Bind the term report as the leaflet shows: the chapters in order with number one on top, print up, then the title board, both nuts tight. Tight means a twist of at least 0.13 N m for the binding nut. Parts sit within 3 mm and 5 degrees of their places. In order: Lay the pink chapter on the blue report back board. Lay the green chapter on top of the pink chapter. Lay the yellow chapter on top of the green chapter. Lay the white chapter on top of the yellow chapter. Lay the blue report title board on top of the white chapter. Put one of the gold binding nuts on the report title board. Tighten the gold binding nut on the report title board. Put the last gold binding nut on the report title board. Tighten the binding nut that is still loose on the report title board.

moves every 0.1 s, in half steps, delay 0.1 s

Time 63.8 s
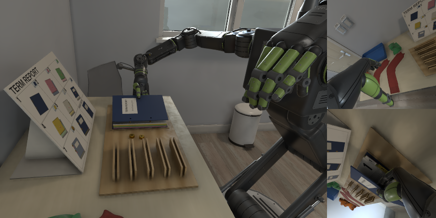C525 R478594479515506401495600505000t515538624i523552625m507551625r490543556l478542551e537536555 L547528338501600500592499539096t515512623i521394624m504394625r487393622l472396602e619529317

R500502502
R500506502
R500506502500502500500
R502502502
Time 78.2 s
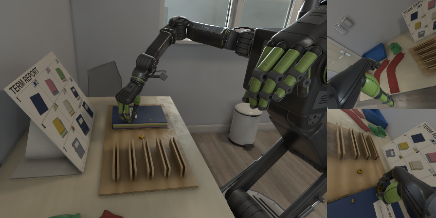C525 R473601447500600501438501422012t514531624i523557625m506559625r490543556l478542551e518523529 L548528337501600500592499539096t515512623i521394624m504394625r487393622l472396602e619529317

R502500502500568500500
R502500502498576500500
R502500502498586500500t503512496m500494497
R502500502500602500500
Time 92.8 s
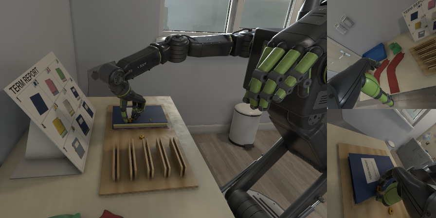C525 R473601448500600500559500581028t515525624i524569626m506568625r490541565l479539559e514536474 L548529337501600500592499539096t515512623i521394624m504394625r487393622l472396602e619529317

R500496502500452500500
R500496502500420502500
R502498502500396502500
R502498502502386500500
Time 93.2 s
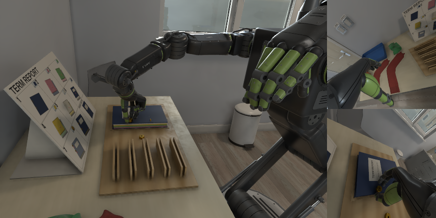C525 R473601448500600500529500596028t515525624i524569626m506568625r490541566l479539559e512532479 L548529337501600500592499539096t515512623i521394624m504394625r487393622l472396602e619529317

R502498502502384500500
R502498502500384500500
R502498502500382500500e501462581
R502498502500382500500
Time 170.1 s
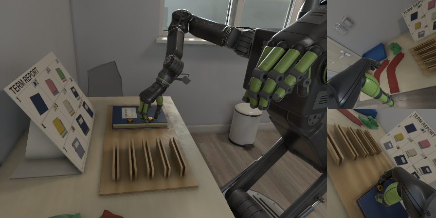C525 R493601451500600501425501434028t515525624i524568625m506569625r490540566l479539559e521516532 L548528338501600500592499539096t515512623i521394624m504394625r487393622l472396602e619529317

R494498503498454500500t500505500i500495500m500495500
R496496501498482500500i500495500
R500498500t500504500i500495500m500495500
Rt500504500i500495500m500495500
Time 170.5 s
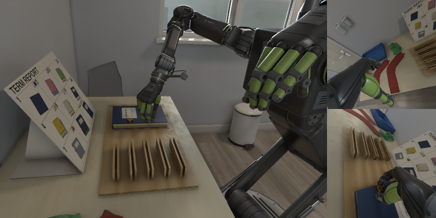C525 R493601451500600500447500415019t515530624i524563626m506564625r490540566l479539559e523512533 L548529337501600500592499539096t515512623i521394624m504394625r487393622l472396602e619529317

Ri500494500m501495500
R500498502500504500500t500499500i500494500m501500500
R502500502500526500500t500504499i500498499m500498499e499542516
R504502501500554500500t501511497i499496498m499496498r500501498l500500498e498572527
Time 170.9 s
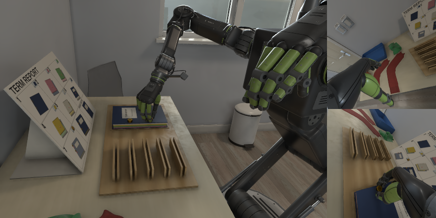C525 R492601451500600500445500417015t515530625i524559626m507561626r490540566l479539559e523512533 L548528337501600500592499539096t515512623i521394624m504394625r487393622l472396602e619529317

R501500504500584500500t502516495i499495497m499493497r500500497e488576504
R499498504500604500500t502513496m500492497r500500497l501500497
R498498500498614502500m500492496r500500497
R498498500498616502500i498493498r500500497l501501498
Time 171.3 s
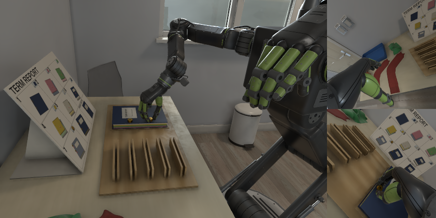C525 R493601451501600500405501468011t516534624i525559625m506561625r490540563l479539557e520525533 L548528338501600500592499539096t515512623i521394624m504394625r487393622l472396602e619528316

R498498502500618500500i498494498m500493497r500500497l500500498e462504397
R500498502500618500500t500512496m500494498r500500497l500500498
R500496502502618500500e479510400
R501498504502620498500r500501497l500501498e488486403
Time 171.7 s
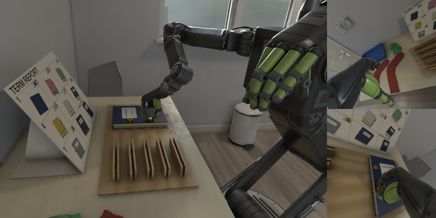C525 R492601451500600499415500552011t515533624i524558625m506560625r490540559l479540554e512528513 L548529337501600500592499539096t515512623i521394624m504394625r487393622l472396602e619529316

R503498504500618498500e495466410
R503496504500618500500e500474427
R503498504500618500500r499501499l500501499e502486441
R501498504500618500500
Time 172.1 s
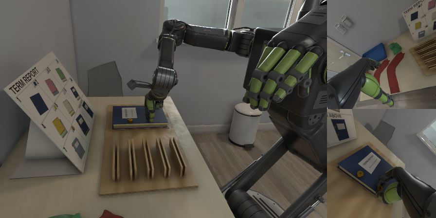C525 R492601451500600500487500599012t515533624i524558625m506560625r490541557l479541552e511524495 L548528337501600500592499539096t515512623i521394624m504394625r487393622l472396602e619529317

R503496504498604498500e499518484
R503496504498586498500t501511497i499495499r500501499
R502498502498556500500t501505499i499498500m500497499
R502498502500522500500t500499500i500501500m500501500r500499500
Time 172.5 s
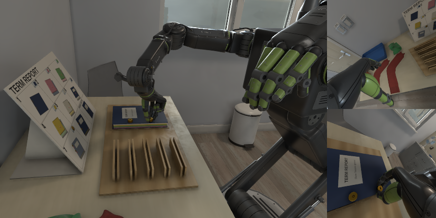C525 R492601451500600500556500583012t515533624i524558625m506560625r490542556l478541552e511527490 L547529337501600500592499539096t515512623i521394624m504394625r487393622l472396602e619529317

Rt500498500i500503500m500503500r500499501
Rt500496500i500504500m500505500
Rt500494500i500508500m500507500r500500503l500499501
R500498502m500505500r500499504l500499503
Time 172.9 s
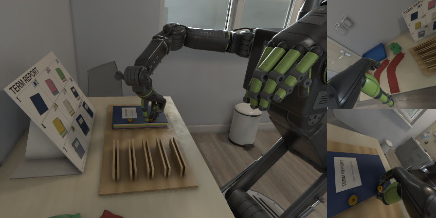C525 R492601451500600501559500581019t515529624i524562625m506565625r490541557l478541552e511527490 L548528337501600500592499539096t515512623i521394624m504394625r487393622l472396602e619529317

Rt500497500r500499507
Rl501498504
Rr500501503l501499505
Rr500500502
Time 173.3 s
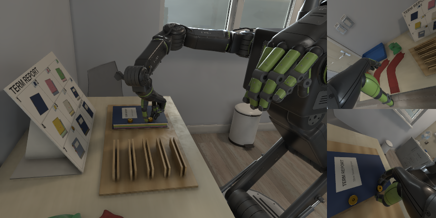C525 R492601451500600500559500581028t515525624i524568625m506568625r490540564l479539556e511527490 L548529337501600500592499539096t515512623i521394624m504394625r487393622l472396602e619529317

Rr500500502l500500502
Rl500500501
hold
R502498502500478500500
R503496504500448500500
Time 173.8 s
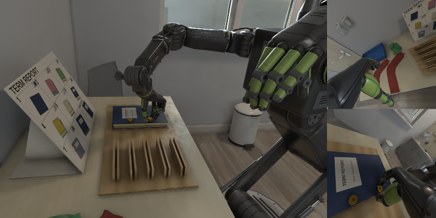C525 R492601451500600500558500582028t515525624i524568625m506568625r490540566l479539559e511527490 L548529337501600500592499539096t515512623i521394624m504394625r487393622l472396602e619529317

R503496504500418500500
R503498504500396500500
R502498502500384502500e503462518
R500498502500382502500
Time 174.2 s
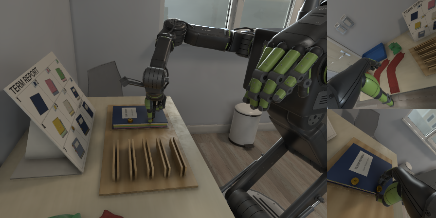C525 R493601451500600500495500600028t515525624i524568625m506568625r490540566l479539559e511523491 L548529337501600500592499539096t515512623i521394624m504394625r487393622l472396602e619529317

R500498502502384500500
R500498502502384500500
R502498502500384500500
R502498502500384500500e514496595
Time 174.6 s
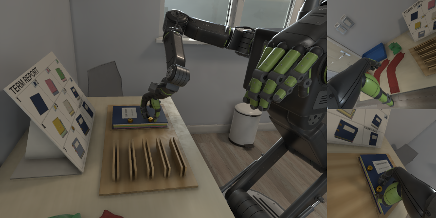C525 R492601451500600500419500559028t515525624i524568625m506568625r490540566l479539559e512516500 L548529337501600500592499539096t515512623i521394624m504394625r487393622l472396602e619529317

R502498502500382500500e520524620
R501498504500382500500
R499498504498386502500
R498498502498392502500
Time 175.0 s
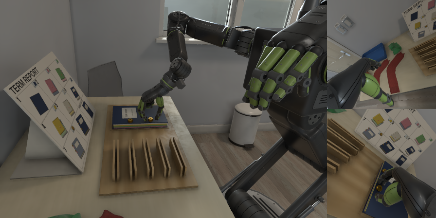C525 R493601451501600501403501475028t515525624i524568625m506568625r490540566l479539559e516518523 L548528337501600500592499539096t515512623i521394624m504394625r487393622l472396602e619529317

R501500504500402500500
R498500502500416498500e519484529
R496498501498440500500t500504500i500495500m500495500
R494496501496472501500
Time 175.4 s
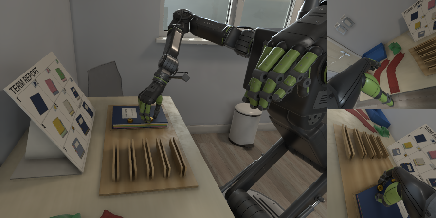C525 R493602451500600501441501419028t515525624i524568625m506568625r490540566l479539559e522515535 L548529337501600500592499539096t515512623i521394624m504394625r487393622l472396602e619529317

R498496502498494500500t500504500i500494500m500495500
R500498502t500504500i499494500m500495500
Rt500504500i500494500m500495500
Ri500496500m500497500
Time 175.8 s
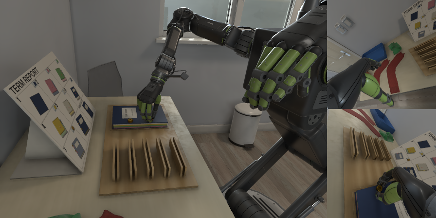C525 R493601451500600500447500415016t515530624i524561626m506562626r490540566l479539559e523514535 L548528337501600500592499539096t515512623i521394624m504394625r487393622l472396602e619529317

Rt500499500i500498499
Rt500505498i499496498m500497498r500500499
Rt501511497i498494498m500494497r500500497l501500497
Rt501514496i498492498m500493497
R502500502500512500500r500500497
R502500502500542500500r500500497l501500498e498548512
